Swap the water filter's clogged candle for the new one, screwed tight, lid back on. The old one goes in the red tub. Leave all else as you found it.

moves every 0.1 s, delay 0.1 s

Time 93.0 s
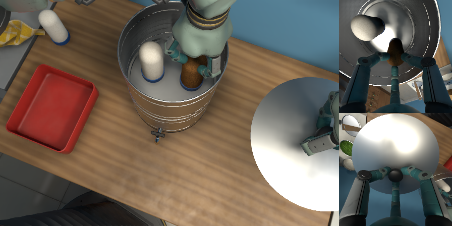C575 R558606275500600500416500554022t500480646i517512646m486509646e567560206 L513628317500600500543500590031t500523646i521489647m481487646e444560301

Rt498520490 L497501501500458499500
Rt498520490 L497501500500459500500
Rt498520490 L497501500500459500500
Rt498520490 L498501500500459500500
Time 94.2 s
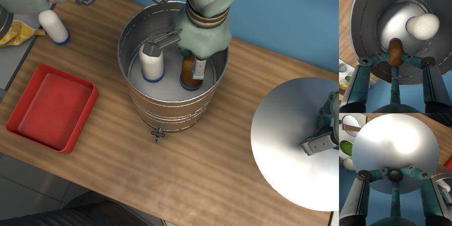C575 R558606275500600500416500554022t500480646i517512646m486509646e567560206 L513628317500600500412500547030t500523646i520489647m480488647e444562302

Rt498520490 L497501500501459500500
Rt498520490 L497501500500461500500
Rt498520490 L497501500500464500500
Rt498520490 L497501500500470500500
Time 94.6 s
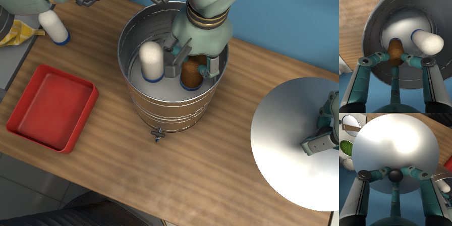C575 R558606275500600500416500554022t500480646i517512646m486509646e567560206 L513628317500600500400500500030t500523646i520489647m480488647e443563302

Rt498520490 L497502499500478500500
Rt498520490 L497502499500486500500
Rt498520490
Rt498520490
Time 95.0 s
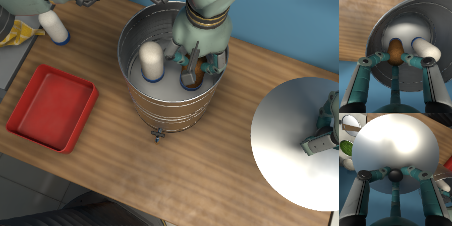C575 R558606275500600500416500554022t500480646i517512646m486509646e567560206 L513628317500600500403500474030t500523646i520489647m480488647e443564302

Rt498520490
Rt498520490
Rt498520490 Li490502497
Rt498520490 L497500500t500498499i495501498m503503498
Rt498520490 L497499500500502500500t500501500i501500500m499500500
Rt498520490 L498498499500507500500t500502500i502499500m499499500
Rt498520490 L498497498500514500500t500501500i501500500
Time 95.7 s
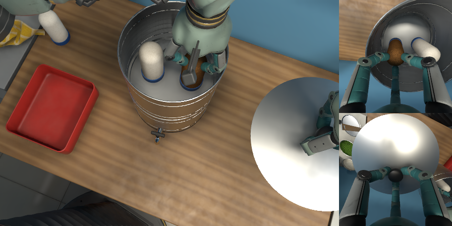C575 R558606275500600500416500554022t500480646i517512646m486509646e567560206 L513628317500600500403500475032t500524646i521488647m480488647e443564302

Rt498520490 L498496498500519500500t500501500i501500500m499499500
Rt498520490 L498497498500522500500
Rt498520490 L498499498500522500500t500509500i508495500m491495500
Rt498520490 L498501498500522500500t500511501i510494500m490495500
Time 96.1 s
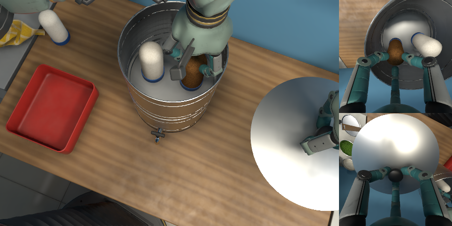C575 R558606275500600500416500554022t500480646i517512646m486509646e567560206 L513627317500600500400500498034t500525646i522488647m479487647e443563302

Rt498520490 L498502499500520500500
Rt498520490 L497503499500516500500t500505500
Rt498520490 L497505499500511500500
Rt498520490 L497505498500508500500
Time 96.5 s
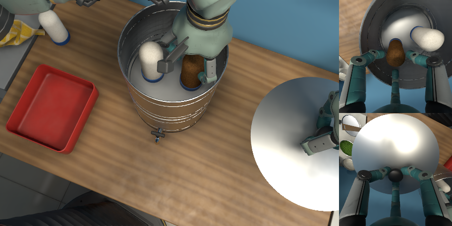C575 R558606275500600500416500554022t500480646i517512646m486509646e567560206 L513629317500600500402500521056t500536647i531482647m469482647e443563302

Rt498520490 L497506499
Rt498520490 L498505499
Rt498520490 L498506499
Rt498520490 L498505499
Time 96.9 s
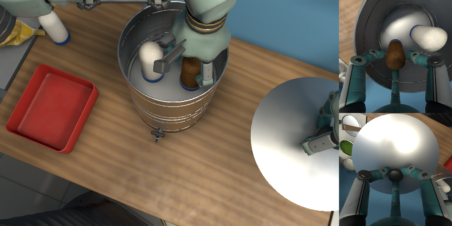C575 R558606275500600500416500554022t500480646i517512646m486509646e567560206 L513631317500600500404500526056t500536646i532482647m469482647e443564302

Rt498520490 L498505499
Rt498520490 L498505500
Rt498520490 L498504500
Rt498520490
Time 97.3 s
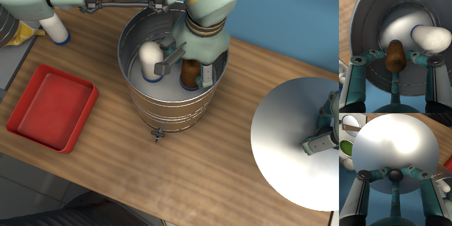C575 R558606275500600500416500554022t500480646i517512646m486509646e567560206 L513633317500600500403500526056t500536646i532482647m469482647e443566302

Rt498520490 L498500499
Rt498520490
Rt498520490
Rt498520490
Rt498520490 Lt500498500i497502499m503502499
Rt498520490 Lt500495500i495503499m505503499
Rt498520490 Lm505503500
Rt498520490 Lt500495500i496502500
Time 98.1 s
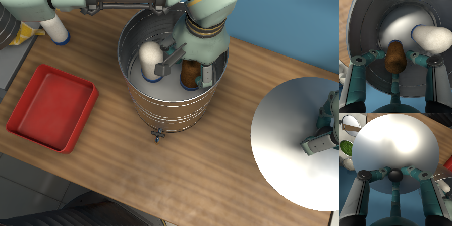C575 R558606275500600500416500554022t500480646i517512646m486509646e567560206 L513634317500600500403500526052t500534646i530483646m471483646e444566302

Rt498520490 Lt500495500i496502500m499500500
Rt498520490 Lt500501500i496502500
Rt498520490 Lt500494498i493504498m508505497
Rt498520490 Lt500486495i484510493m520511492
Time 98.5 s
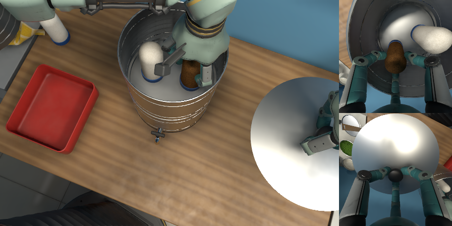C575 R558606275500600500416500554022t500480646i517512646m486509646e567560206 L513634317500600500403500526046t500531647i526485647m472484646e444566302

Rt498520490 Lt500477491i475515487m528516487
Rt498520490 Lt500478491i474515486m527515487
Rt498520490
Rt498520490 Lm525516487
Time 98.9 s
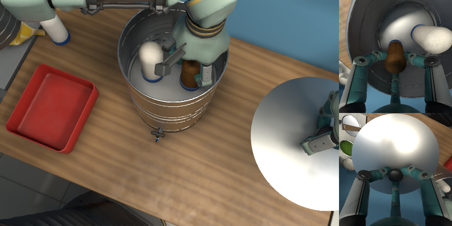C575 R558606275500600500416500554022t500480646i517512646m486509646e567560206 L513634317500600500403500526042t500529646i525486646m475485646e444566302

Rt498520490
Rt498520490
Rt498520490
Rt498520490
Rt498520490
Rt498520490
Rt498520490
Rt498520490 L497498498
Rt498520490
Rt498520490 L497497498
Rt498520490
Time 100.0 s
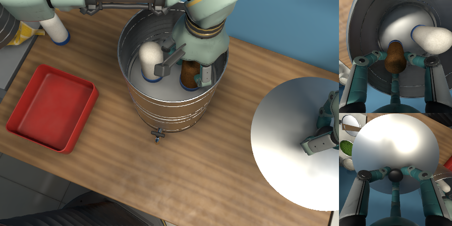C575 R558606275500600500416500554022t500480646i517512646m486509646e567560206 L513634317500600500403500526042t500529646i525486646m475485646e443566303

Rt498520490 L498496499
Rt498520490 Lm524517487
Rt498520490 L498495499
Rt498520490
Rt498520490 L498495499
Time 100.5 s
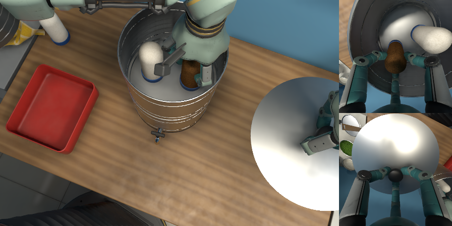C575 R558606275500600500416500554022t500480646i517512646m486509646e567560206 L513634317500600500403500526042t500529646i525486646m475485646e443566302

Rt498520490 L498495499
Rt498520490 L498494499
Rt498520490 L498494499
Rt498520490 L498494499
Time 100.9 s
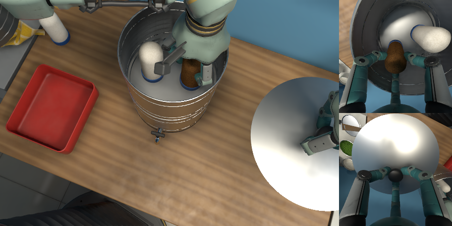C575 R558606275500600500416500554022t500480646i517512646m486509646e567560206 L513633317500600500403500526042t500529646i525486646m475485646e443565302

Rt498520490 L498494499
Rt498520490 L498494499
Rt498520490 L498494499
Rt498520490i472486482
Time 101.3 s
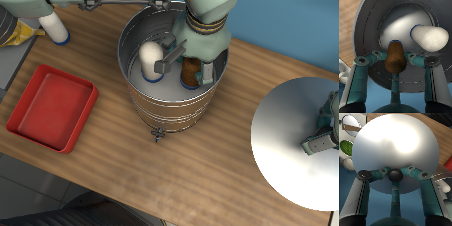C575 R558606275500600500416500554022t500480646i517512646m486509646e567560206 L513631317500600500403500526042t500529646i525486646m475485646e443564302

Rt498520490 Li475516486
Rt498520490
Rt498520490
Rt498520490
Rt498520490
Rt498520490 L498496499
Rt498520490 L497494499
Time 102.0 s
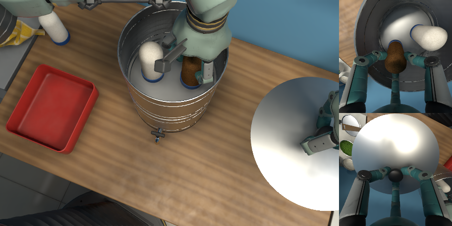C575 R558606275500600500416500554022t500480646i517512646m486509646e567560206 L513631317500600500403500526042t500529646i525486646m475485646e443564302

Rt498520490 L497490499
Rt498520490 L497486499
Rt498520490 L497480499
Rt498520490 L497475500
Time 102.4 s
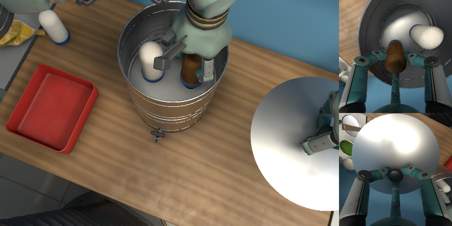C575 R558606275500600500416500554022t500480646i517512646m486509646e567560206 L513627317500600500403500526042t500529646i525486646m475485646e443563302

Rt498520490 L497470500
Rt498520490 L497466500
Rt498520490 L496459499
Rt498520490 L495452499
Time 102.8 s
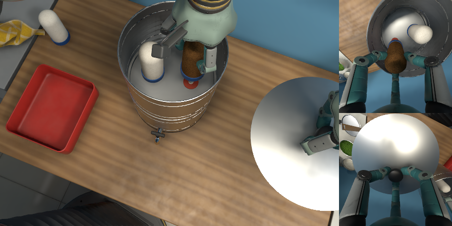C575 R558606275500600500416500554022t500480646i517512646m486509646e567560206 L512617318500600500403500526042t500529646i525486646m475485646e443557301

Rt498520490 L491449498
Rt498520490 L487451499
Rt498520490 L479458499
Rt498520490 L472466499
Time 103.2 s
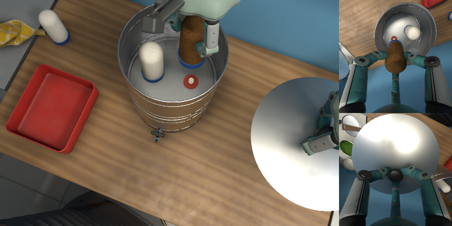C575 R558606275500600500416500554022t500480646i517512646m486509646e567560206 L510600317500600500403500526042t500529646i525486646m475485646e442547298

Rt498520490 L461476497
Rt498520490m526488483 L452483495m523517487
Rt498520490 L446490493
Rt498520490 L446493493
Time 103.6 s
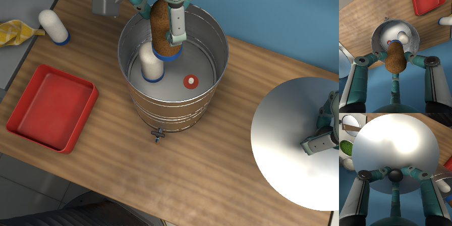C575 R558606276500600500416500554022t500480646i517512646m486509646e567560206 L496592317500600500403500526042t500529646i525486646m475486646e429539302

Rt498520490 L448498492
Rt498520490 L449500492
Rt498520490 L450502491
Rt498520490 L450502491
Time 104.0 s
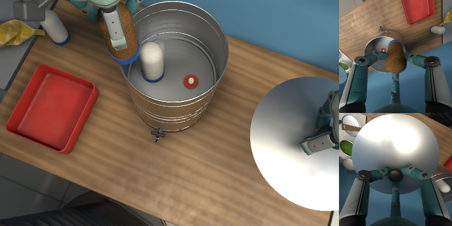C575 R558606275500600500416500554022t500480646i517512646m486509646e567560206 L476592314500600501403500526042t500529646i525486646m475486646e405538308

Rt498520490 L452503491
Rt498520490 L453504491
Rt498520490 L454508491
Rt498520490 L455513492
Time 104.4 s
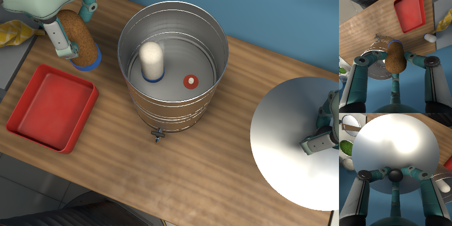C575 R558606276500600500416500554022t500480646i517512646m486509646e567560206 L459594312500600500403500526042t500529646i525486646m474486646e388540310

Rt498520489 L455520493
Rt498520489 L455525493
Rt498520490 L456531494
Rt498520490 L459536494
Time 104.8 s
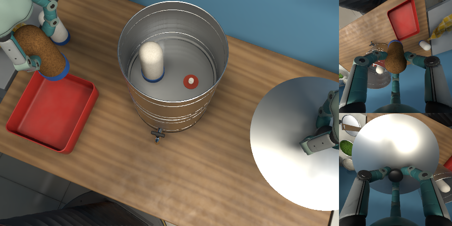C575 R558606276500600500416500554022t500480646i517512646m486509646e567560206 L445602310500600500403500526042t500529646i525486646m474486646e376544310

Rt498520490 L463539494
Rt498520490 L469540493
Rt498520490 L476539493
Rt498520489 L482539495
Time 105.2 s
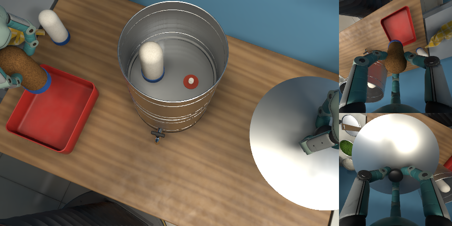C575 R558606276500600500416500554022t500480646i517512646m486509646e567560206 L432617309500600500403500526042t500529646i525486646m474486646e363554309

Rt498520489 L487539496
Rt498520490 L490540498
Rt498520490 L491542498
Rt498520490i473485482 L492543498
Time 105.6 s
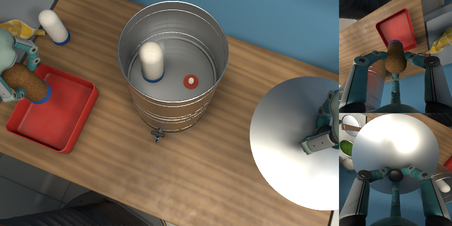C575 R558606276500600500416500554022t500480646i517512646m486509646e567560206 L427632308500600500403500526042t500529646i525486646m474486646e358563309

Rt498520490 L492544497e499521502
Rt498520489 L493544497
Rt498520489 L495542498t501479491i476517486m523517488
Rt498520489 L496539499
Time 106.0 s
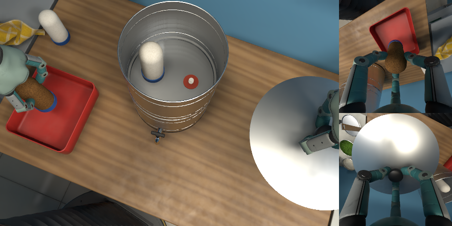C575 R558606276500600500416500554022t500480646i517512646m486509646e567560206 L425648308500600500403500526042t500529646i525486646m474486646e357571310

Rt498520490 L498535499
Rt498520490 L498531499
Rt498520490 L499525499
Rt498520489 L499518499
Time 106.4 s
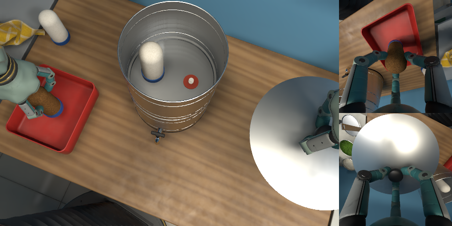C575 R558606276500600500416500554022t500480646i517512646m486509646e567560206 L424662308500600500403500526042t500530646i525487646m474486646e358578310

Rt498520489 L500511498e505505502
Rt498520489 L500507498
Rt498520489
Rt498520490
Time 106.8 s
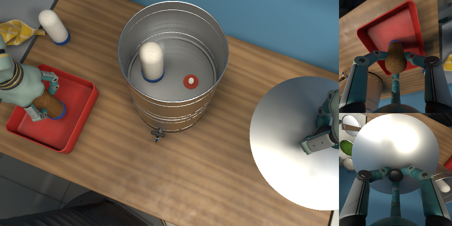C575 R558606276500600500416500554022t500480646i517512646m486509646e567560206 L424667308500600500403500526042t500530646i525487646m474486646e359581310

Rt498520490
Rt498520490
Rt498520489 L499498499
Rt498520489
Rt498520489
Rt498520489 L500498498
Rt498520490 L501498498
Rt498520490
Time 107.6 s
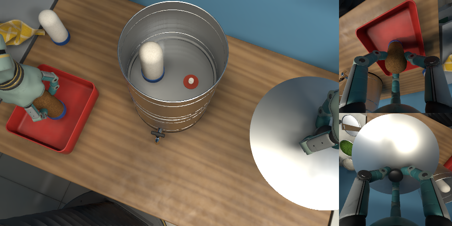C575 R558606276500600500416500554022t500480646i517512646m486509646e567560206 L424667308500600500403500526042t500530646i525487646m474486646e359581310

Rt498520490 L501498499
Rt498520489
Rt498520489
Rt498520489
Rt498520489 L500499498
Rt498520490 L500501499
Rt498520490 L499503499
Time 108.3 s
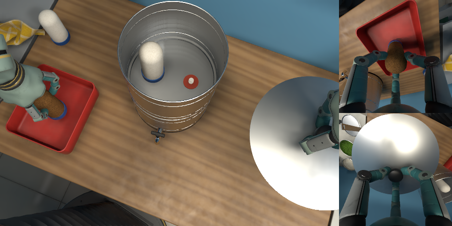C575 R558606276500600500416500554022t500480646i517512646m486509646e567560206 L424667308500600500403500526042t500530646i525487646m474486646e359581311

Rt498520490 L499504499
Rt498520489 L499504499
Rt498520489 L500503499
Rt498520489 L500502499
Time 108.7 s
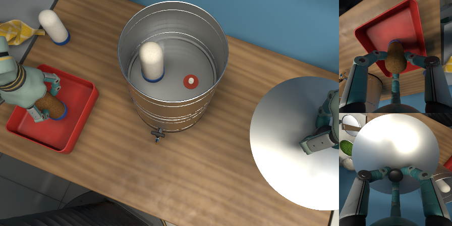C575 R558606276500600500416500554022t500480646i517512646m486509646e567560206 L424669308500600500403500526042t500530646i525487646m474486646e359582311

Rt498520489 L500501499
Rt498520490 L500501499
Rt498520490 L499501499
Rt498520489 L499502499
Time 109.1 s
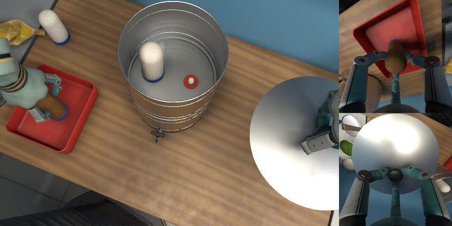C575 R558606276500600500416500554022t500480646i517512646m486509646e567560206 L424670308500600500403500526042t500530646i525487646m474486646e360583311

Rt498520489 L499502499
Rt498520489
Rt498520490 L500500499
Rt498520490 L500501499
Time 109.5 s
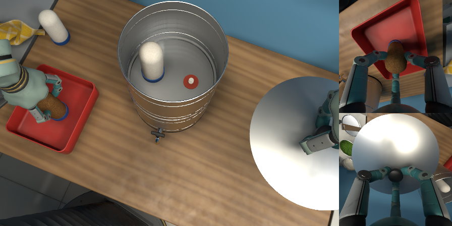C575 R558606276500600500416500554022t500480646i517512646m486509646e567560206 L424672308500600500403500526042t500530646i525487646m474486646e360584311

Rt498520489 L500502499
Rt498520489 L499498499
Rt498520489
Rt498520490
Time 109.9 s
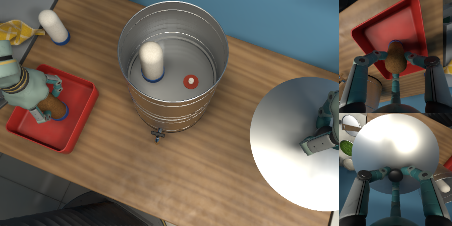C575 R558606275500600500416500554022t500480646i517512646m486509646e567560206 L424672308500600500403500526042t500530646i525487646m474486646e360584311

Rt498520490
Rt498520489 Lt501478491m522516489
Rt498520489
Rt498520489 Lt501486495i483511492m515511494
Rt498520489 Lt500497499i496503499m504503499
Rt498520490 L500499499t500501500i501500500m499500500
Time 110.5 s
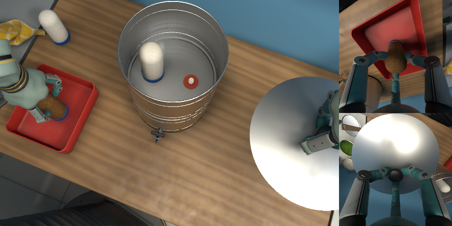C575 R558606276500600500416500554022t500480646i517512646m486509646e567560206 L424672308500600500403500526043t500530646i525487646m474486646e360584311

Rt498520490 Lt500502500i502499500m498499500
Rt498520489 Lt500503500i503498500m497498500
Rt498520489 Lt500505500i505497500m495497500
Rt498520489 Lt500511500i511493500m490494500
Rt498520490 Li509494500
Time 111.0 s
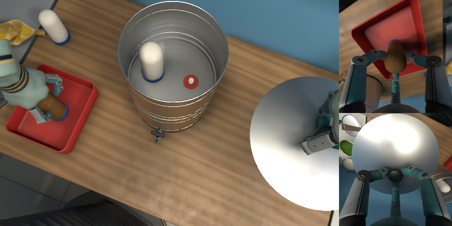C575 R558606276500600500416500554022t500480646i517512646m486509646e567560206 L424672308500600500403500526051t500534646i529485646m471484646e360584311

Rt498520490 Lm494496500
Rt498520489
Rt498520489 L499497498
Rt498520489 L499494498i500499500
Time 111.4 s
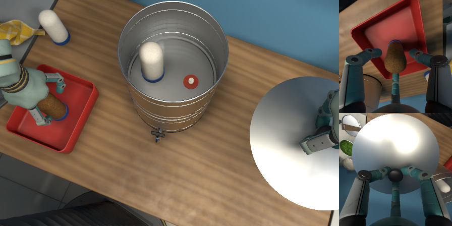C575 R558606276500600500416500554022t500480646i517512646m486509646e567560206 L424672308500600500403500526070t500543646i538479646m463479646e360584311

Rt498520489 L499488499
Rt498520490 L499480499
Rt498520490 L500472500
Rt498520489 L501467501
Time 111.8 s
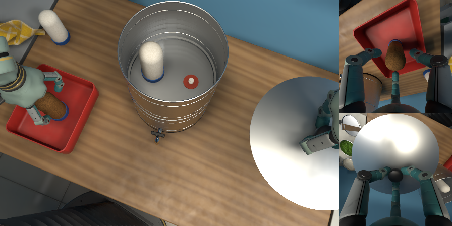C575 R558606276500600500416500554022t500480646i517512646m486509646e567560206 L424668308500600500403500526071t500543646i537478646m463479646e359582310

Rt498520489 L502468502
Rt498520489 L501478501
Rt498520490
Rt498520490
